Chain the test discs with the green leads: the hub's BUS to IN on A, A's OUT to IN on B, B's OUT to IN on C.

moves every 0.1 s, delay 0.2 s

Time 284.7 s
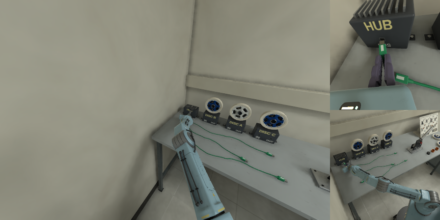C530 R558645475530534589595500469007e524605353

R503500505
R503499505
R501499506
R499497506
R498497507
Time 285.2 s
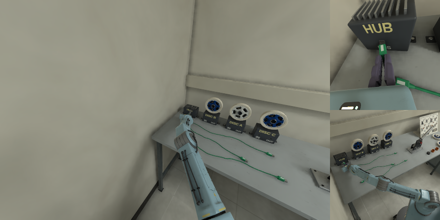C530 R559645477530534589595500469006e528608354

R498497508
R498498509
R500499511
R501499511
R503500510
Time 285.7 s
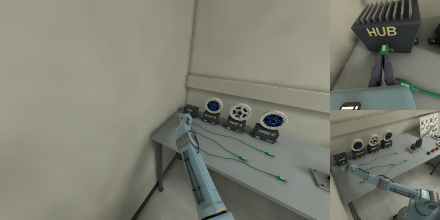C530 R558644480530535589595500468007e531611356

R503500509
R501500507
R499500505
R498500504
hold
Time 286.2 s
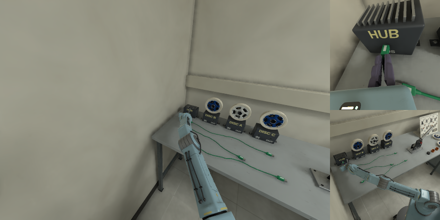C530 R558643481530535589595500468007e532612356

hold
R500501501500500500500
hold
hold
hold
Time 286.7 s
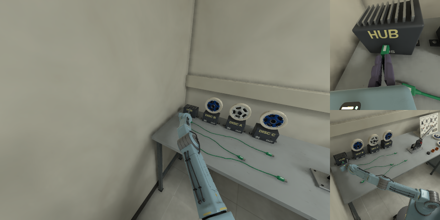C530 R558643480531535588594500467007e531611355

R500501500500500500500
hold
hold
hold
R500500500500500500500
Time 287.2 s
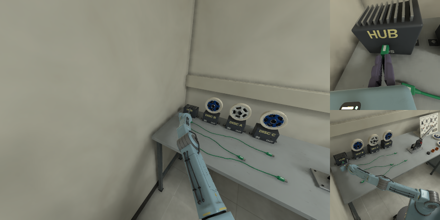C530 R558643480531535588594500467007e531611355

hold
hold
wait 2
R500500501500500500520
hold
hold
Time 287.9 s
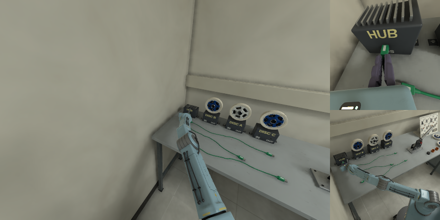C530 R558643480532535588594500466007e531611355

R500501500
hold
hold
hold
hold
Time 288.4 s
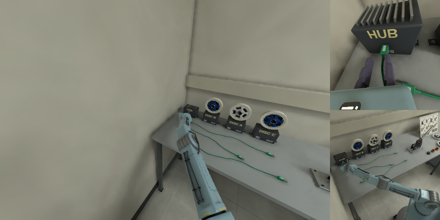C530 R558643480532535588594500466027e531612355

R499497501500498500500
R498494502
R499489498
R500485493
R502481484500503500500
R506483476500509501500
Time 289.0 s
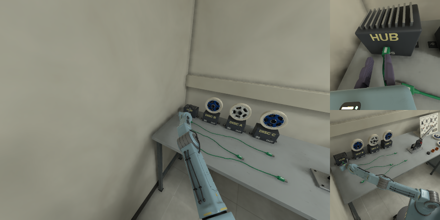C530 R558639479530535589595500468027e530606354

R512487466500515502500
R519491458499520503500
R524494455499525503500
R525496454499528503500
R525500454499528503500
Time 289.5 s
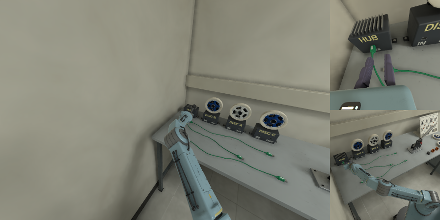C530 R565633460553537576581503442027e510595347

R526500453499528503500e478509492
R525502452499528503500
R523503451499528503500
R524501450499529503500
R524501451499528504500
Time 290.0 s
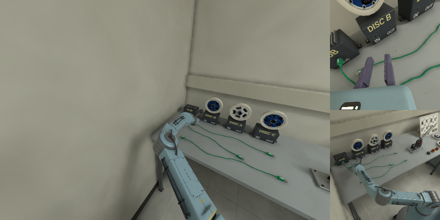C530 R578633434581542541542506410027e499598342

R525503451499528504500
R525504450499529503500e505506505
R523505451499528503500e507507506
R521505451499528503500e510504506
R520504451499528504500e514502507
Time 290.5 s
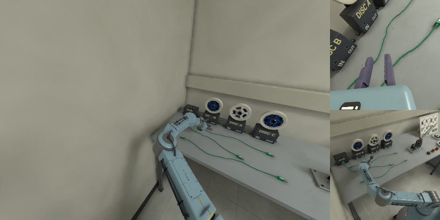C530 R591635407587548496492506400027e500599343

R521505451499528504500e517502509
R522506453498528503500
R522506455498527503500
R521508459499524503500
R517508465500520503500e519503508
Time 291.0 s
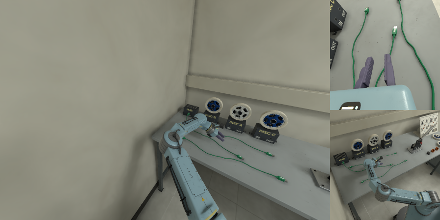C530 R602637382571553454445502417027e509599347

R512509475500513502500
R509509484499507501500
R505507491499503500500
R503505495
hold
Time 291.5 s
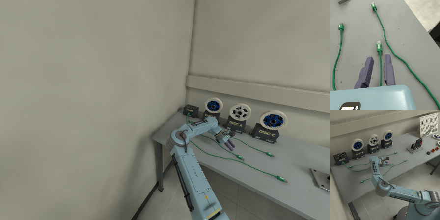C530 R608642369558555440428500431027e516601350

R500501500
hold
hold
R504502498
R508505496
R513508494
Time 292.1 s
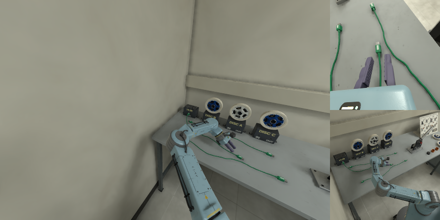C530 R609643369558554440428500431027e516602350

R517510492
R517511491500499500500
R515512492
R509511495
R505510497e502508502
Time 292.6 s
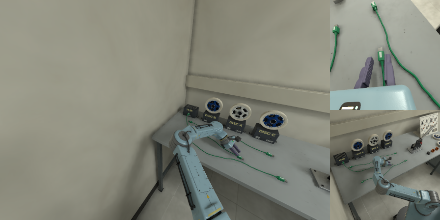C530 R617648365559554440429500430027e520604352

R501508499e500508501
R500506500e500505501
Re499502500
hold
hold
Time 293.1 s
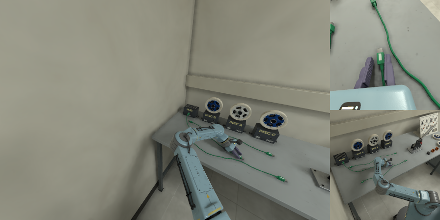C530 R618652364559554440429500430027e521607352

hold
R500500500500500500473
hold
hold
hold
hold
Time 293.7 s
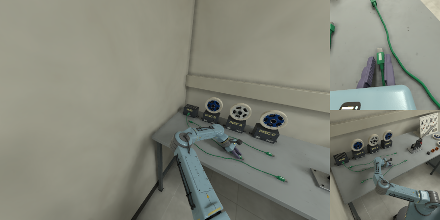C530 R618652364559554440429500430016e521607352

hold
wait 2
R501497500
R501493501500499500500
R502488505500495500500
R502485510500490500500
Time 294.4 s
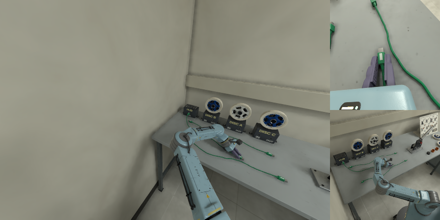C530 R618651364559554440429500430015e521606352

R504484516500484500500
R505485521500478500500
R506486524500475500500e486484492
R505487527501473500500e488482491
R504488529501472500500e492478490
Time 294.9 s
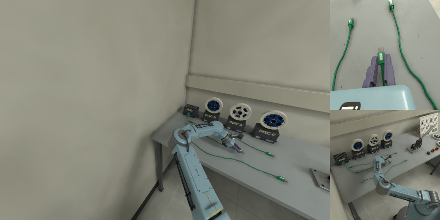C530 R620643372573555458451499413015e516598349

R503489531500472500500
R503491531500472500500
R505493529500472500500
R505497528500471500500
R504501529501471500500
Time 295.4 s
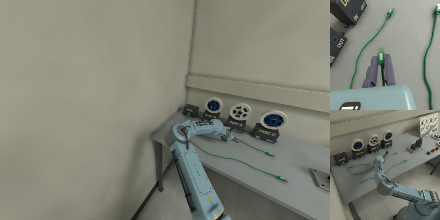C530 R623637388584555500500499400015e516584344

R503504530501472500500
R503506529500472501500
R503507528500472501500
R503506527501472500500
R503507528501474500500
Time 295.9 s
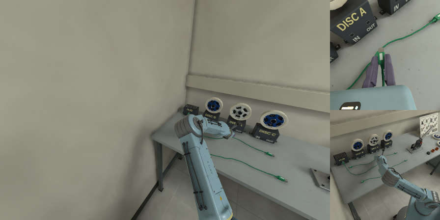C530 R625638404573555542550499414015e532569340

R504507527500478501500
R507506525500485501500e547495497
R510505523500490501500
R510504518
R510502512500498500500
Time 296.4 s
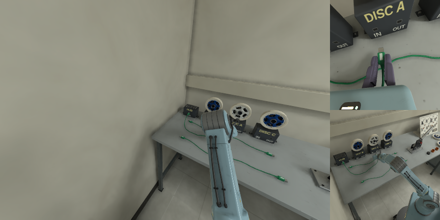C530 R628642418552555566579500438015e556565339

R506501507
R504500503
R501500502
hold
R501501500
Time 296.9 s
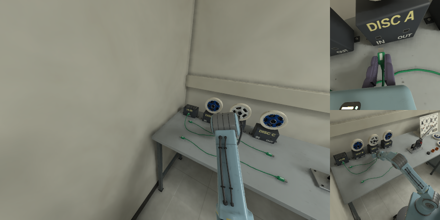C530 R631643423550555567581500441015e561568339

hold
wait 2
R501500502
R502500504501499500500
R503501506501498500500
R504502508
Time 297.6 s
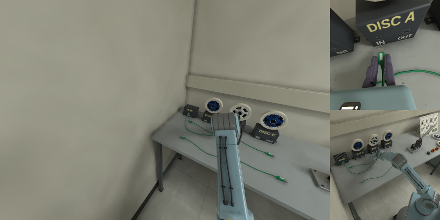C530 R632643424550555568581500441015e562568340

R504502508500498499500
R503502506
R503501503501499500500
hold
R500500501
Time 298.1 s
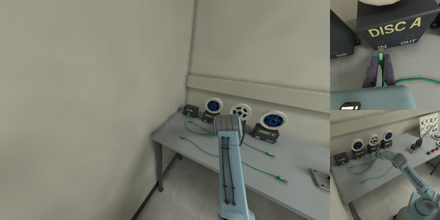C530 R634644427548554569582499443015e566571340

hold
R500500501
hold
hold
hold
R501499501
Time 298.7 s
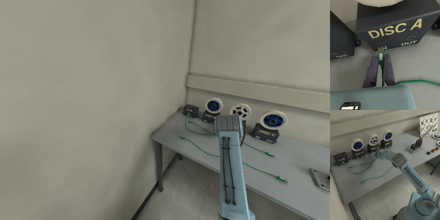C530 R634644428548553570583500444015e566571340

R503499503
R504499505
R504500506
R504499506
R504500506
R505499508
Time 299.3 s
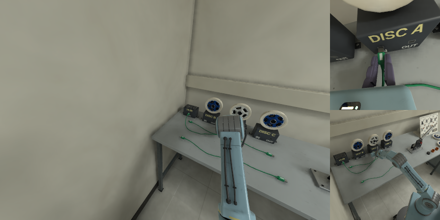C530 R636644430548553570583500444015e568572341

R506499509
R506499508
R505500508
R503500504
R501500501
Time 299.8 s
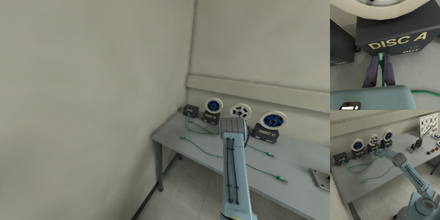C530 R637644433547554570583500444015e572574341

hold
hold
R500500500500500500500
hold
hold
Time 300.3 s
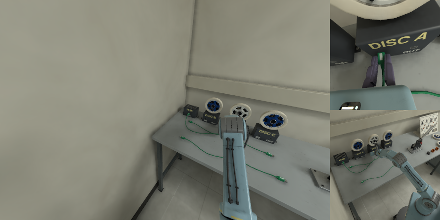C530 R637644432547554570583500444015e571574341

hold
R500500500500500500514
R500500500500500500512
hold
hold
hold
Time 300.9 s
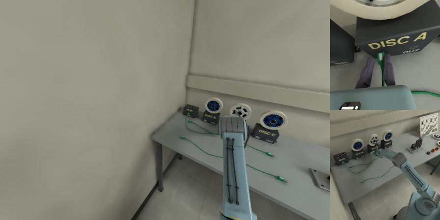C530 R637644432547554570583500444027e571574341

hold
R500498499
R500496498
R498491495
R496487493
R491483494502496499500
R486484496503492499500
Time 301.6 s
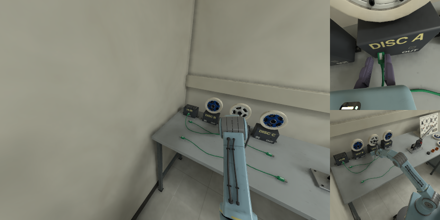C530 R637641431547554570583500444027e570570339

R481488501505487500500
R476492506506481500500
R474495511508477499500
R471497514509475499500
R471499515509475500500
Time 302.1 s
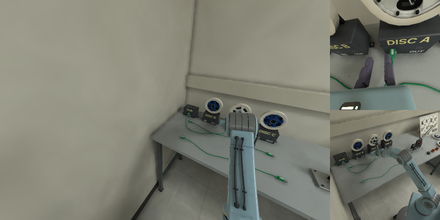C530 R627634431529547583594503465027e577564332

R471499515509475500500e531514495
R470499514509474499500
R468499514508474499500
R462501515504474499500
R455505518500474497500
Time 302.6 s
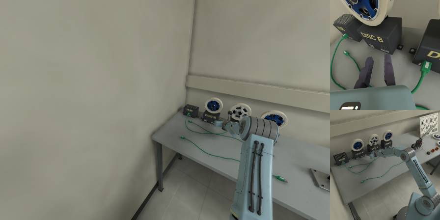C530 R610633439488531594599503512027e590571331

R450509520495475495500
R449511520491477494500
R454512520491481495500
R461514519492485495500
R471513515495490497500
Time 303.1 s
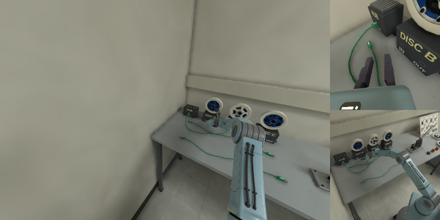C530 R585636450450540577584499554027e583584342

R480510510497494498500
R491506505
R496503502
R498502500
hold
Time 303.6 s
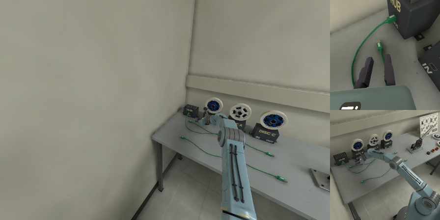C530 R574642456443547567576500565027e578594347

R500500501
hold
hold
hold
R495503502500499500491
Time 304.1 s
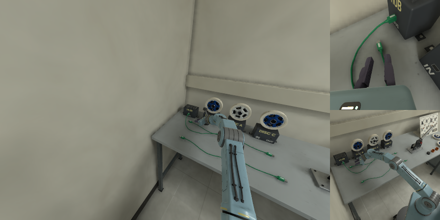C530 R573642456443547567576500565027e578594347

R490508505500497500500
R485513509500496500500
R485515511500496500500
R488515509
R493514505500499500500
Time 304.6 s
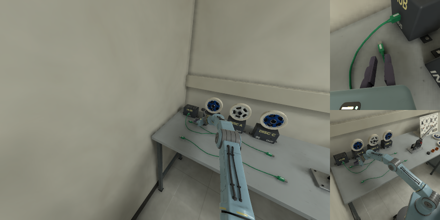C530 R569646459440547564573500568018e576603351

R497509502500499500500
R499507501
hold
hold
hold
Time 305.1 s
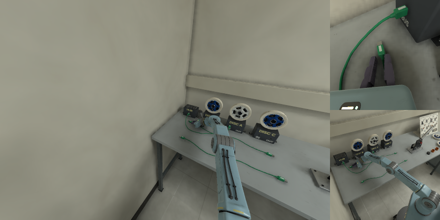C530 R566652461438547563571500570018e575610352

hold
R500501500500500500482
hold
hold
hold
hold
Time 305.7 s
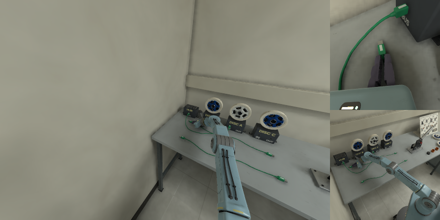C530 R566652461439548563571500570007e575610352

hold
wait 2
R500498500
R500495499500502501500
R502490499500506501500
R504486498499510500500
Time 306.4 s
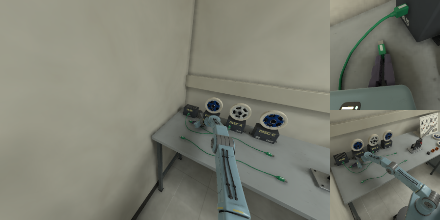C530 R566651461439548563572500570006e575608352

R505487497498515499500
R506489497497521499500
R508491496497524499500
R509493494496527499500
R510495493496528498500
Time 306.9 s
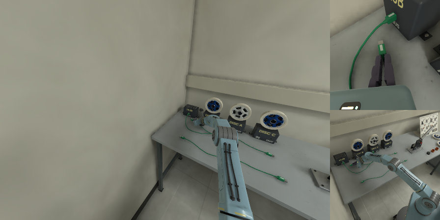C530 R568645459458550576588502548006e569586347

R509495492496528498500
R509495492496527499500
R509495491496527499500
R508497491498525499500
R507497491500522498500
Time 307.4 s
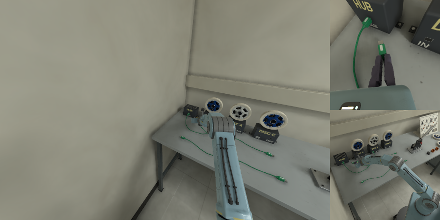C530 R574642455500556583600502499006e555573343

R507499491501521498500
R508499490503520498500
R509499490504518497500
R509500491505518497500
R512502493506519497500
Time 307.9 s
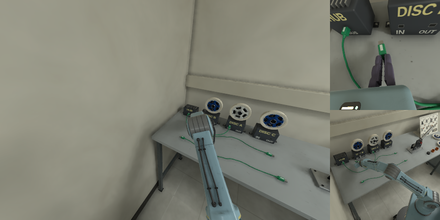C530 R579642449534555576591499459006e530576344

R512504498505516497500
R512505506503511498500
R513505511502506499500
R510504513
R506501510
